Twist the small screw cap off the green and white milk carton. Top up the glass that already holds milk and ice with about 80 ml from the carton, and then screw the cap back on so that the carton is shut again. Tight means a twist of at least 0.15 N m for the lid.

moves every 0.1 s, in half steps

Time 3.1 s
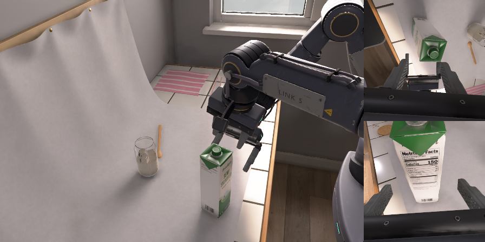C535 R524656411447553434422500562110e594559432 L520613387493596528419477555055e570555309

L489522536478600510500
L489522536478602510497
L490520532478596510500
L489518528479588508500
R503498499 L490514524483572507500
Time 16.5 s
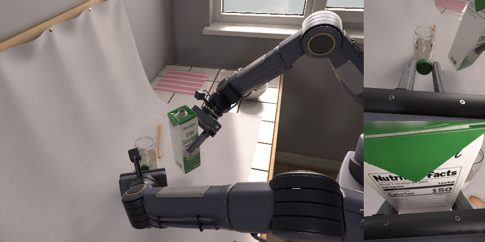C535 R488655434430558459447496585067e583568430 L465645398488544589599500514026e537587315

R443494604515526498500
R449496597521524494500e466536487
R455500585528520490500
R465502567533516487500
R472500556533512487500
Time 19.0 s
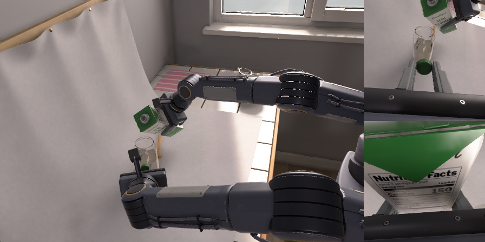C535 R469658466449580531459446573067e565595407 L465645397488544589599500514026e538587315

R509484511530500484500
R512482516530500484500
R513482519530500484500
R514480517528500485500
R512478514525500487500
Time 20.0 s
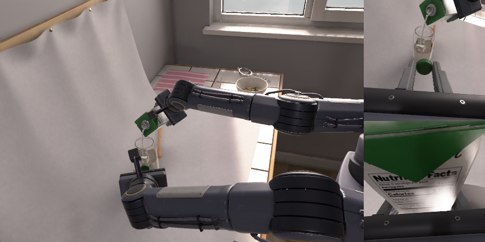C535 R473653473465571560446432549067e563606400 L465645397488544589599500514026e538587315

hold
R504492499502500501500
Re495514503
R504492501503500499500
R504492501503500499500
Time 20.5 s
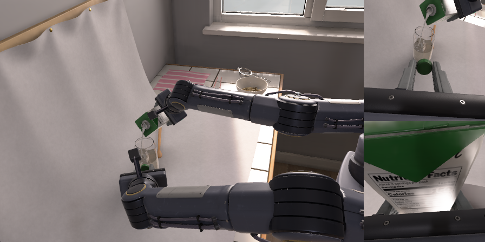C535 R473653473465571561445432548067e563607400 L465645397488544589599500514026e538587315

hold
R504492499502500501500
hold
R503494499502500501500
R503494499503500499500
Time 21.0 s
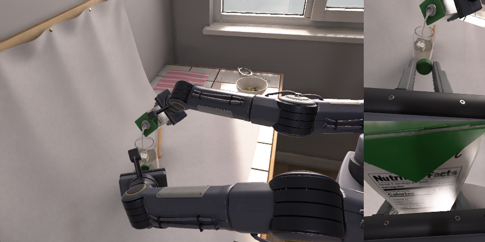C535 R473652473465570562445431548067e563607400 L465645397488544589599500514026e538587315

R504492499
R506492502502500501500
hold
R504492499502500501500
R503492499
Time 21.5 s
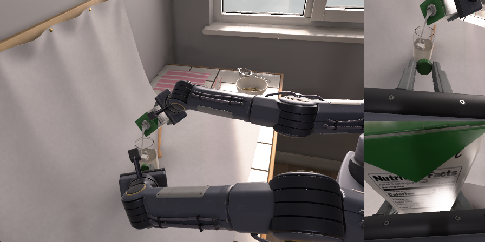C535 R473652473466570563445431547067e563607399 L465645397488544589599500514026e538587315

R503492499503500499500
hold
hold
hold
hold
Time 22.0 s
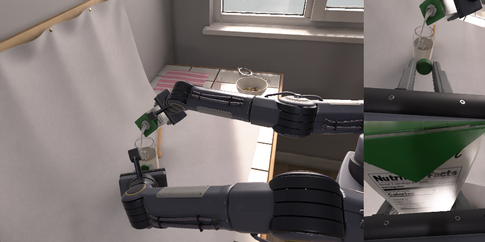C535 R473652473466570563444431546067e563608400 L465645397488544589599500514026e538587315

hold
hold
R506492502
hold
hold
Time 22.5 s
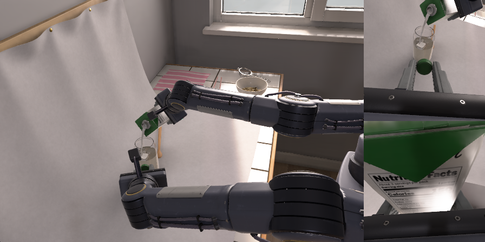C535 R473652474466570563444431546067e563607400 L465645397488544589599500514026e538587315

hold
hold
hold
R504492499503500499500
R504492499504500499500
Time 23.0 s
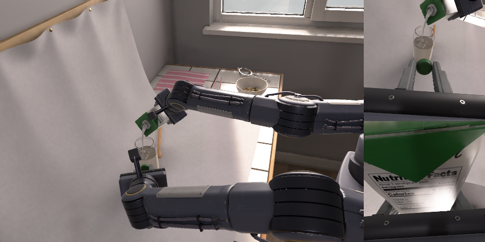C535 R473651473466569564444431546067e563608400 L465645397488544589599500514026e538587315

R504492501
hold
R504492501503500499500
R504492499
hold
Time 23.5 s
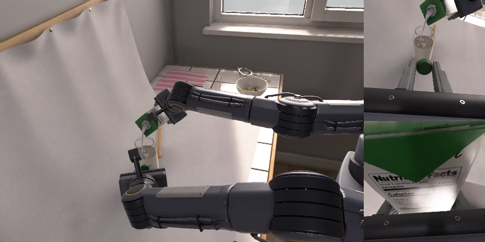C535 R473651474467569565443431545067e563608399 L465645397488544589599500514026e538587315

R503492499
R503494499499500502500
R503496497497500503500
R500500492492500504500
R498504487487500507500
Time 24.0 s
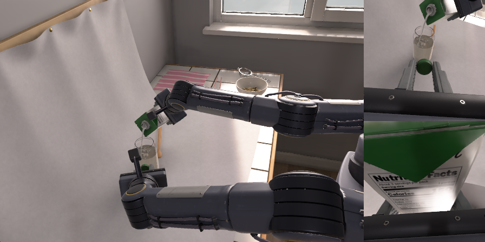C535 R473652472466570562445431547067e563607400 L465645397488544589599500514026e538587315

R496510486479500512500
R495512484474500515500e498486512
R495512484472500516500
R495512484469500518500
R496512484469500518500
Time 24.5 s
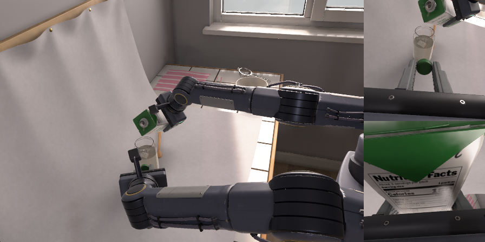C535 R470657468455578542454439565067e564602402 L465645397488544589599500514026e538586315

R498508487469500518500
R502502494467500517500
R504494501467500517500
R505490504469500518500
R506492502472500516500
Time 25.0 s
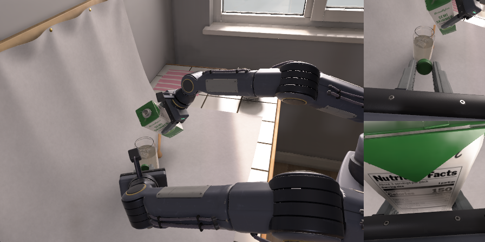C535 R470658467442579519463454581067e566591412 L465645397488544589599500514026e538586315

R506490502477500514500
R506490502482500509500
R504492501490500505500
R504494501495500503500
R503492499499500502500
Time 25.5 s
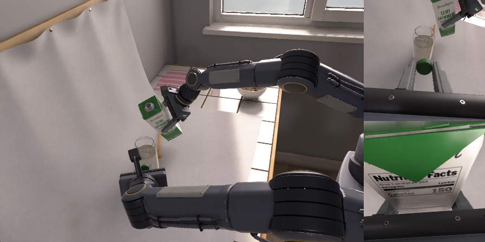C535 R470658468438578509465462586067e568587419 L465645398488544589599500514026e538586315

R504492499
hold
hold
hold
hold
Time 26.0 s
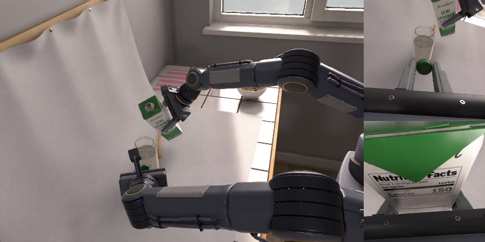C535 R470658468437577510466461586067e568587419 L465645398488544589599500514026e537586315

hold
hold
hold
R504494499499500502500
R505494497
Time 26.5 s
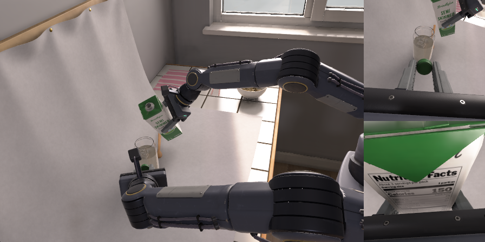C535 R470658467437577509466461586067e568587419 L465645398488544589599500514026e537586315

R506494494495498503500
R508494488490498505500
R513496485485496508500e507488519
R515494479480496511500
R517496472473494513500
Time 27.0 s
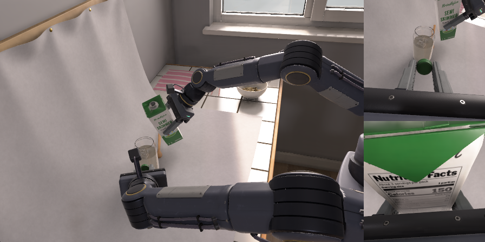C535 R472658464433574500465469589067e571583423 L465645397488544589599500514026e538587315

R519494466468492515500
R521496465466492515500
R522494463466492517500
R526492458466490517500
R533492447466488515500e512494535
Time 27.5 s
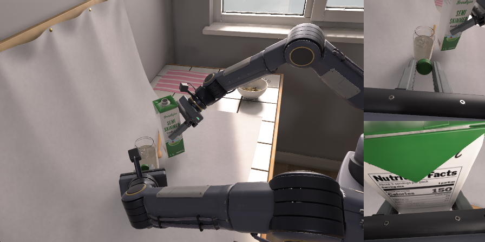C535 R476658454424560473461492592067e576577436 L465645398488544589599500514026e538587315

R544492426479482508500 L504496501498500499500
R556492406491478503500 L508492500496500501500
R563492396497474501500 L519482500489500501500
R565494399500474500500 L531474501482502499500
R565494399500474500500e518474476 L547460504471504497500
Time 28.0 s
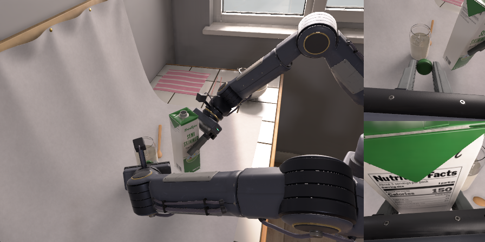C535 R490657431430554453445499583067e582570435 L468642398488550586599500513026e541581317

R564494401498474499500e516476474 L561448506463504497500
R567494397498474499500 L575434507455504497500
R563494404500476500500 L582432504449504497500
R559504411500476500500 L585434503445504496500
R550514426500480500500 L585446501445506496500
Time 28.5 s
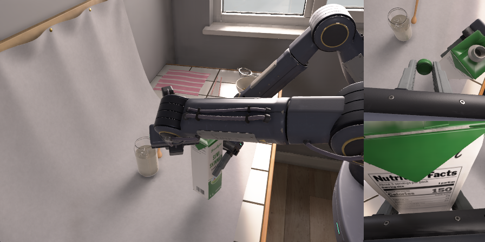C535 R508658404443554438426500568067e587564429 L489625399494583555600501509026e559561329

R535528446500486500500 L585466501445506496500
R523536465500492500500e474522488 L585482501445504496500
R515534484498496499500e473524492 L584490501445504496500
R511524491 L579494501449504495500
R508512496500498500500 L567504500457504497500
